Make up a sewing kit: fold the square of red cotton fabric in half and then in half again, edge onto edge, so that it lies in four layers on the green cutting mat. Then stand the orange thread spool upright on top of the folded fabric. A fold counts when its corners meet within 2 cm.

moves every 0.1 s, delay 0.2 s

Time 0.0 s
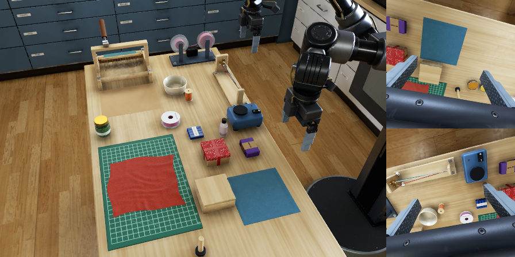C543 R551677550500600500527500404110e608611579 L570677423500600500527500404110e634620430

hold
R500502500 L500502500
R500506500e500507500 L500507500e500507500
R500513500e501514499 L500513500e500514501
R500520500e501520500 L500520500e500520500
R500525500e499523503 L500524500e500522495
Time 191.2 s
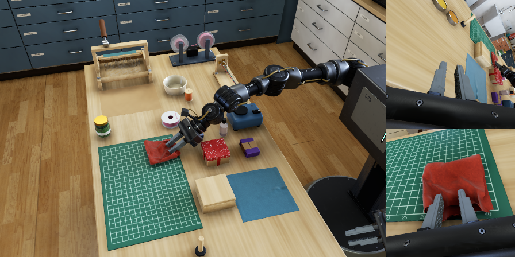C543 R474751479422553466460500592026e579711539 L606728372410543502474441577016e723717348

R501500499500500500497
hold
R501500497
R501500496
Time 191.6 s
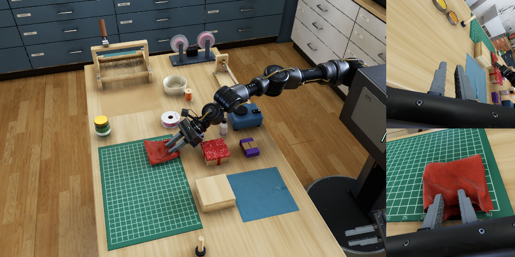C543 R474751479422553466460500592025e579711538 L606728372410543502474441577016e723717348

R502500496500500500497
R502500497
R501500497500500500497
R501500497
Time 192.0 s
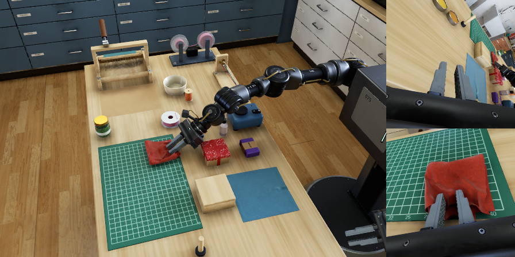C543 R475751477422553466460500592017e579711537 L606728372410543502474441577016e723717348

R501500498500500500497
hold
R500500501500500500497
hold
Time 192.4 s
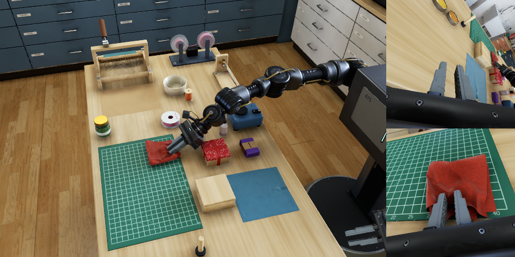C543 R475751476422553466460500592014e580712536 L606728372410543502474441577016e723717348

R500500500500500500497
hold
hold
hold
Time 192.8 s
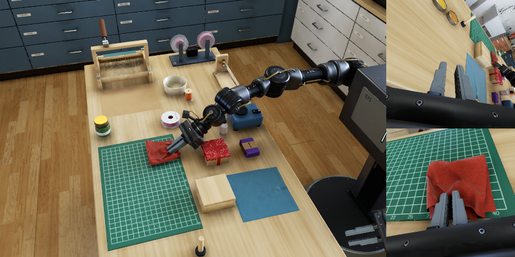C543 R475751476422553466460500592008e580712536 L606728372410543502474441577016e723717348

hold
R500500501500500500497
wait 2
R500500500
hold
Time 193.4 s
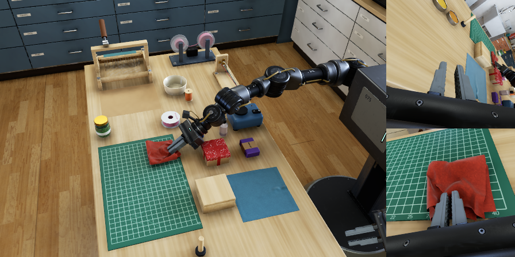C543 R475751477422553466460500592006e580712537 L606728372410543502474441577016e723717348

hold
R500496499499498499500
R500491499498497499500
R501488499497497499500
R501489499496497499500
R500493499
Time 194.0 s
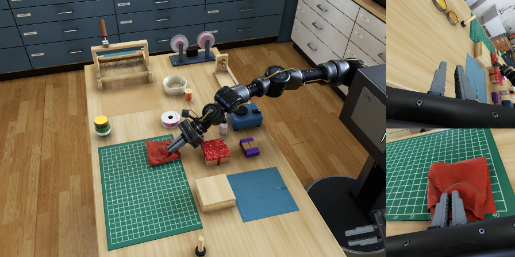C543 R475748476424553463458502591006e580710538 L606728372410543502474441577016e723717348

R500497500499499500500
hold
hold
hold
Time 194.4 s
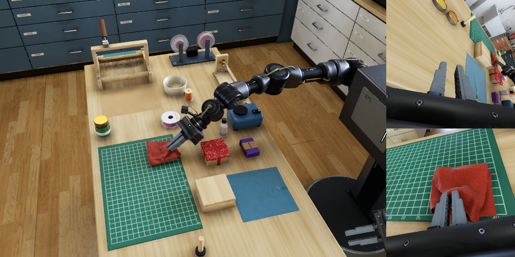C543 R475746476425553460455505589006e579709539 L606728372410543502474441577016e723717348

R501497494496498499500
R503494487492496497500
R505495483490495496500
R505496481490496497500
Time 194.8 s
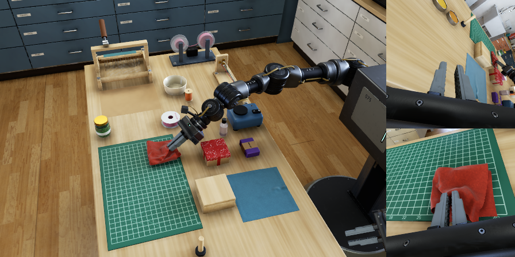C543 R476745474427552456454509588006e579710538 L606728372410543502474441577016e723717348

R504499483491498497500
R504500485492499497500
R502500492
R500500498
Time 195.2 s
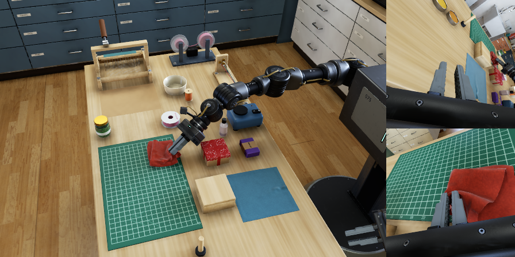C543 R478744467432549446451523584006e580711535 L606728372410543502474441577016e723717348

hold
hold
hold
R498503505502500502500
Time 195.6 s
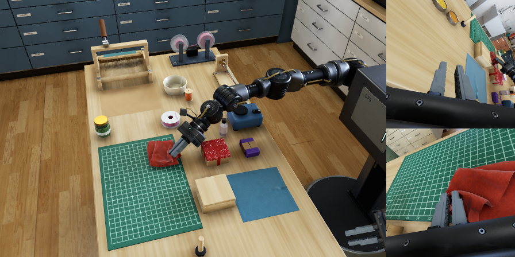C543 R478744466432549445451526583006e581712534 L606728372410543502474441577016e723717348

R496506509504500503500
R496505508
hold
R501499500501500500500
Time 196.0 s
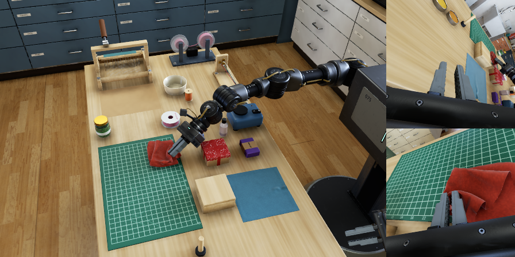C543 R477746468431549447450521584006e580713536 L606728372410543502474441577016e723717348

hold
hold
hold
R500500500500500500516
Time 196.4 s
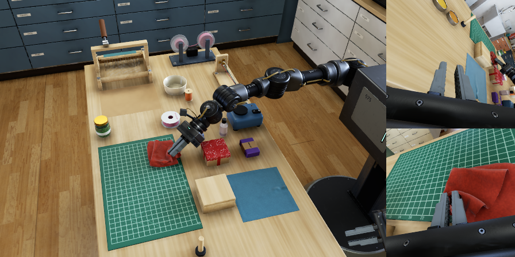C543 R477746468431549447450521584006e580712536 L606728372410543502474441577016e723717348

hold
hold
hold
hold
hold
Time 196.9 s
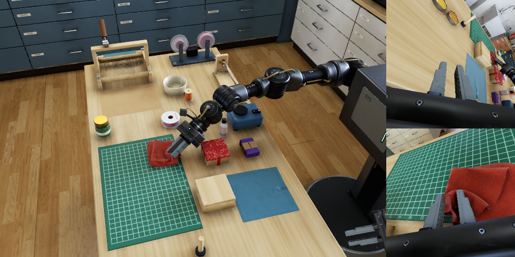C543 R477746468431549447450520584022e580712535 L606728372410543502474441577016e723717348

hold
R503492502501499500500
R507485505503498499500
R513486510506496497500
R519494514508495495500
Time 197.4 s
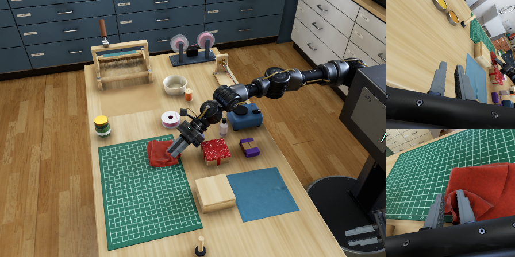C543 R478744468431550447450520584022e579710538 L606728372410543503474441577016e723717348

R523500517508493493500
R523503517508493492500
R516504511505495495500
R507502504
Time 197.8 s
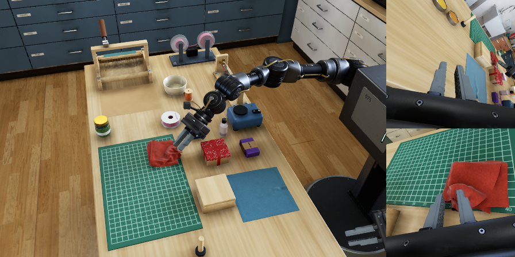C543 R485742474439560448444515582022e578703548 L606728372410543503474441577016e723717348

hold
R500500500500500499500
hold
hold
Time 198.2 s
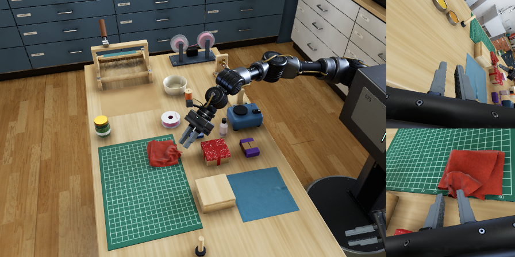C543 R488742476443563448442514580022e578702550 L606728372410543502474441577016e723717348

R497506496499498500496
R494512491497495500500
R492517489497494499500
R491516490498496499500
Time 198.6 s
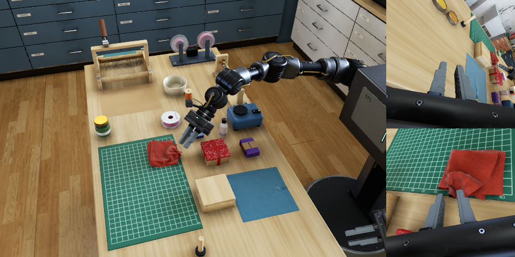C543 R488744475444563446441515579022e578704547 L607728372410543502474441577016e723717348

R493513492499497500500
R495508495
R497504498
hold
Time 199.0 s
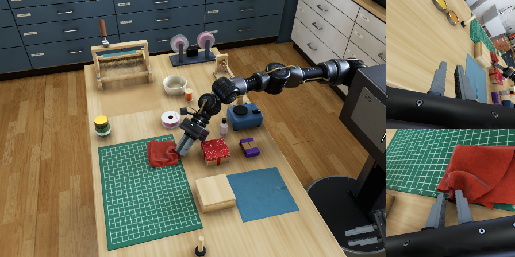C543 R485750471448562441436518575018e581710534 L606728372410543502474441577016e723717348

hold
hold
R500501500500500500497
hold
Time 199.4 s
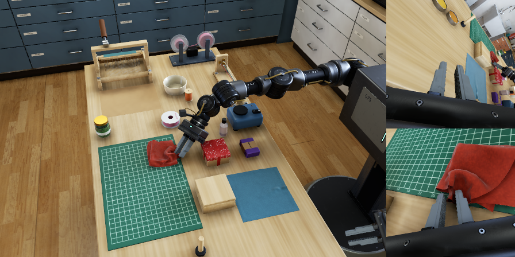C543 R484750471448562441436517575018e581710533 L606728372410543502474441577016e723717348

hold
R500501500500500500497
hold
R500500500500500500497
